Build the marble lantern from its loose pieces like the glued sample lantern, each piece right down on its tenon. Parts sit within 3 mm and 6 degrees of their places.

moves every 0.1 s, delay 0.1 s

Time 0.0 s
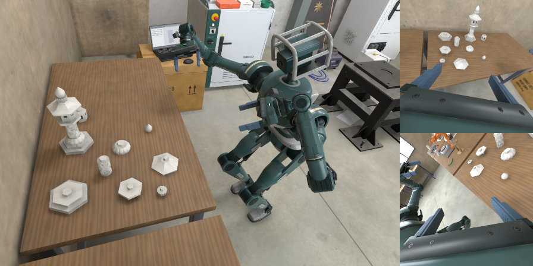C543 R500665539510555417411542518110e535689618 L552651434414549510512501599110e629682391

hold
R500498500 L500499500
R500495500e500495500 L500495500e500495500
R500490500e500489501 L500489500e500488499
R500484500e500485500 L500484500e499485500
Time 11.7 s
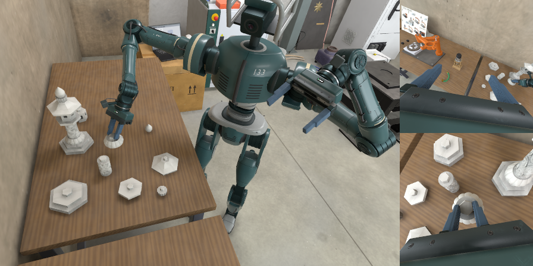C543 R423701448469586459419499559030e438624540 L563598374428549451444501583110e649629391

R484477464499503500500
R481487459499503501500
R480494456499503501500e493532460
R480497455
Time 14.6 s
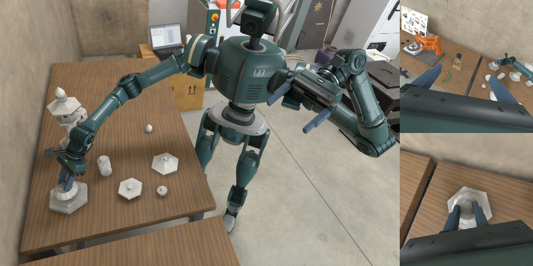C543 R393712389464585462426500567030e441658479 L563598374428549451444501583110e649629391

R500504500
R500504500
R500504500
R500505500
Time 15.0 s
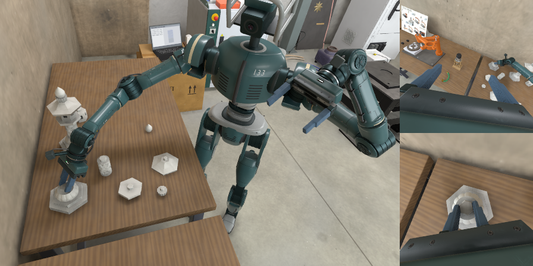C543 R393715389465585462426500567030e442659479 L563598374428549451444501583110e649629391

R500506500
R500508500
R500500500
hold
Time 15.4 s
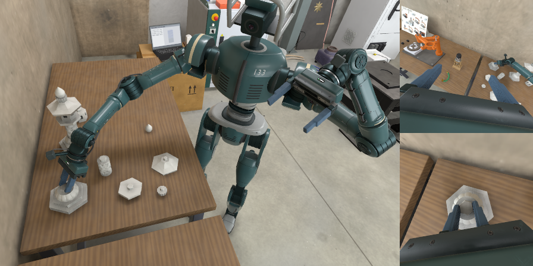C543 R393715389464585461426500567030e442659479 L563598374428549451444501583110e649629391

hold
hold
hold
hold
R500501500500500500520
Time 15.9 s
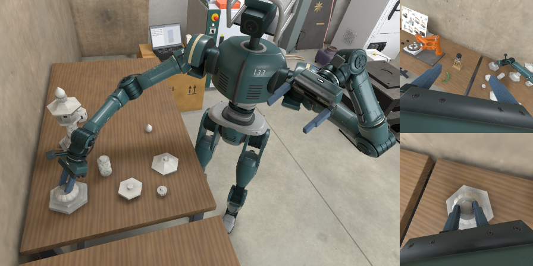C543 R393715389464585461426500567030e442659479 L563598374428549451444501583110e649629391

hold
hold
R500501501501500499500
hold
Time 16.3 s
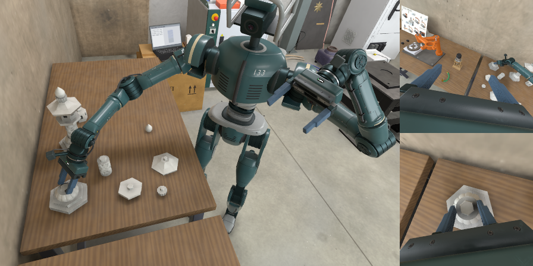C543 R393715389464585461426500567050e442659479 L563598374428549451444501583110e649629391

hold
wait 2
R500492501
R502483503
R505479507500502500500
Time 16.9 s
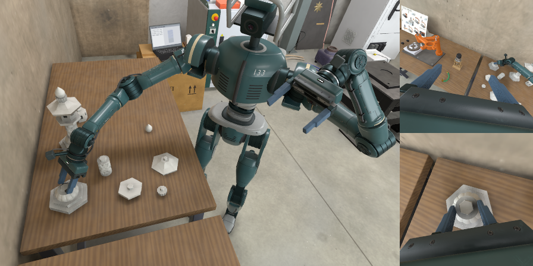C543 R394714389465586462426500567050e441658479 L563598374428549451445501583110e649629391

R510480514500505500523
R516483523501509498500
R522486530502512497500
R526489535502514497500
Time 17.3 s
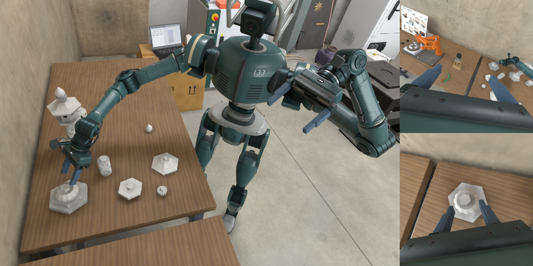C543 R398705395463586465431500573062e438656487 L563598374428549451445501583110e649629391

R526491537502516497500
R527493538503516497500
R527495537503514497500
R523498531502511498500
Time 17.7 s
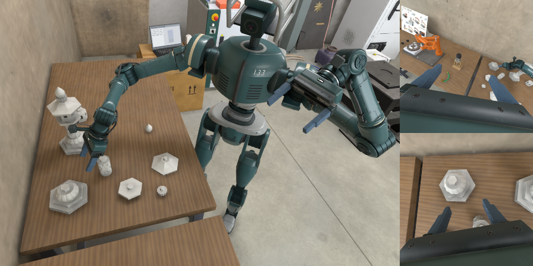C543 R411701411460588476450500586073e435654499 L563598374428549451445501583110e649629391

R519502525501508498500
R513505517
R507506509501501499500
R503506504
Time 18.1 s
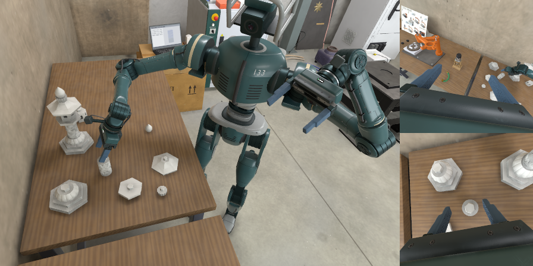C543 R420701422459589482460500592073e434653506 L563598374428549451445501583110e649629391

R501504502
hold
R500501500
hold
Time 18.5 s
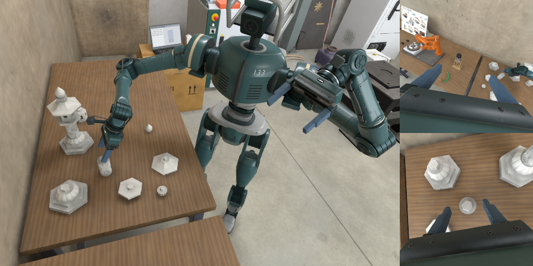C543 R420702423459590483460500592073e434654507 L563598374428549451444501583110e649629391

hold
hold
R498508499
R497518498
R497525498
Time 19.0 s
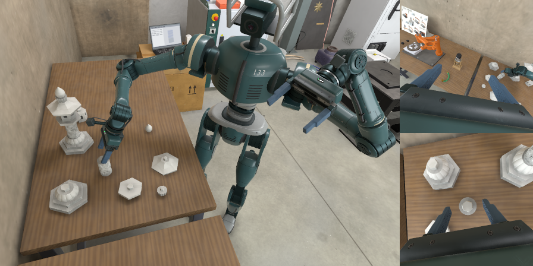C543 R420705423460590483460500592073e434654507 L563598374428549451444501583110e649629391

R497528499
R498525500
R499519500
R500510500
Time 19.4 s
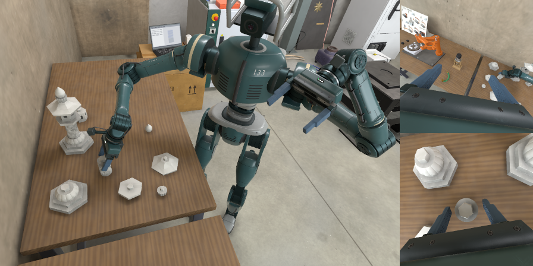C543 R419716422460590483460500592073e436658506 L563598374428549451444501583110e649629391

hold
hold
R500499499500499500460
R500500499500499500460
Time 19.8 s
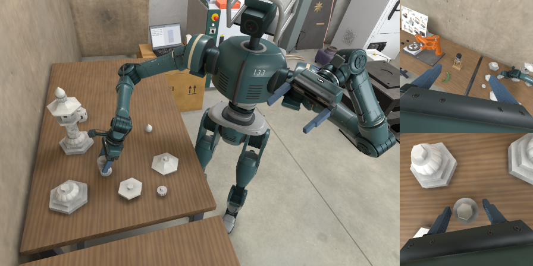C543 R419718422460590483460500592073e436659506 L563598374428549451444501583110e649629391

R500500500500500500460
R500500500500500500460
R500500500500500500460
R500500500500500500490
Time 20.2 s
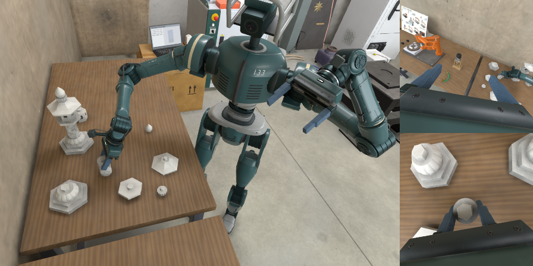C543 R419718422460590483460499592046e436659506 L563598374428549451445501583110e649629391

R500500500500500500490
R500500500500500500490
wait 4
R499490498500499500500
R497480495500498500500
R491474488499496500500
R487472482500493500500
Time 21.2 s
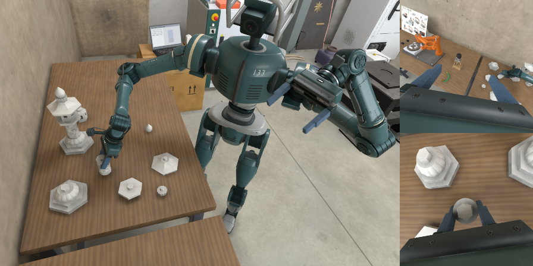C543 R418714421460590482458500591046e436658506 L563598374428549451444501583110e649629391

R482471473500489501500
R478471467499487501500
R476473465499486500500
R475476465500486500500
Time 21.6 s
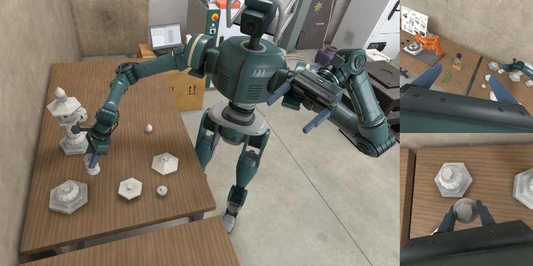C543 R410702410463590476445500583046e435655498 L563598374428549451444501583110e649629391

R475482464500487501500
R476489464499488501500
R480498470499491501500
R484504478500495501500
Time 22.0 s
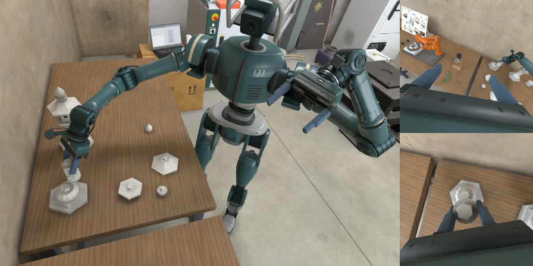C543 R398695395469590469429500571046e437652483 L563598374428549451444501583110e649629391

R491507488500498501500
R496507495
R498506498
R500504499
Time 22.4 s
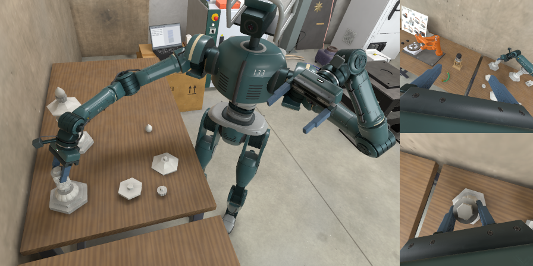C543 R393697389470590468426499567046e441651475 L563598374428549451444501583110e649629391

R500502500
hold
R500500500
hold
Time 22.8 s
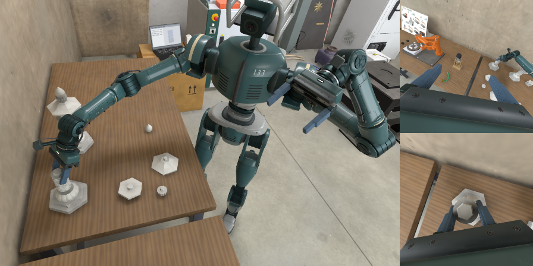C543 R393699388470590468426499567046e441651474 L563598374428549451445501583110e649629391

hold
hold
hold
R501500500499499499500
R501502500
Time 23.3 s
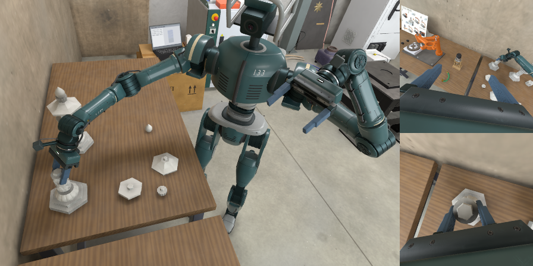C543 R393699388470590467426500567046e441651474 L563598374428549451444501583110e649629391

R500504501
R500504500
R500504500
R501504500
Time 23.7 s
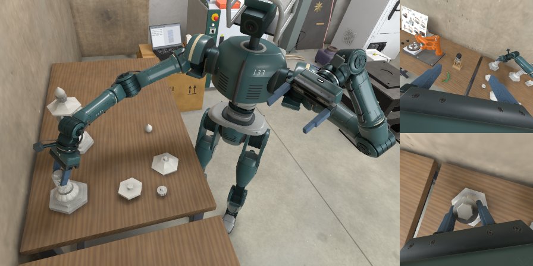C543 R393702388471590467425501566046e441652474 L563598374428549451444501583110e649629391

R501504500
R500504500
R500505500
R500507500
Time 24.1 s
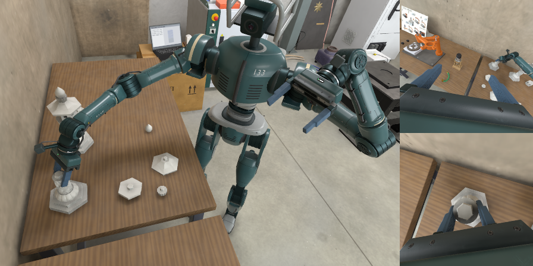C543 R393703388471590467425500566046e442653474 L563598374428549451444501583110e649629391

R500500500
hold
hold
hold
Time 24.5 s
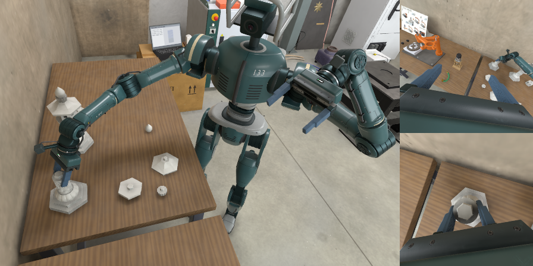C543 R393703388471590467425500566046e442653474 L563598374428549451444501583110e649629391

hold
hold
R500500500500500500521
R500501500
hold
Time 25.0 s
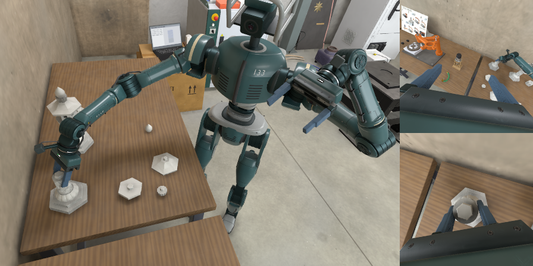C543 R393703388471590467425500566054e442653474 L563598374428549451444501583110e649629391

hold
hold
hold
R500490500
R500480500
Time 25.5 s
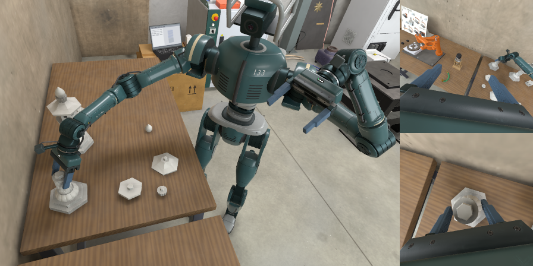C543 R393703388471590467425500566067e442653474 L563598374428549451445501583110e649629391

R502471500
R505468502
R514475505500497500500
R525485507500492500540
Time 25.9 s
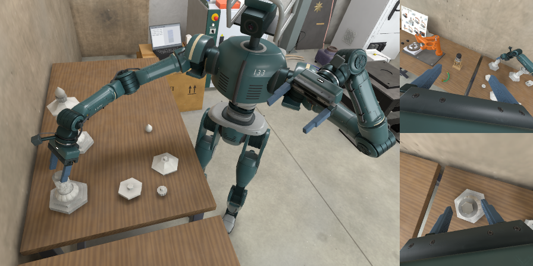C543 R394692389471590467425500566067e440649475 L563598374428549451445501583110e649629391

R537493510501488500540
R544498511501485499540
R545503511500483499500
R543508511500483500500
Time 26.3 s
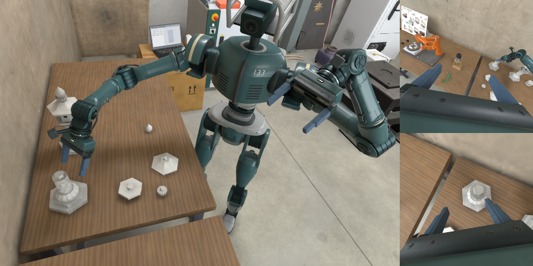C543 R409687392477590463415500553088e436650485 L563598374428549451445501583110e649629391

R540515510501482500500
R536522509501482499500
R535526509501483499500
R535528509500483499500
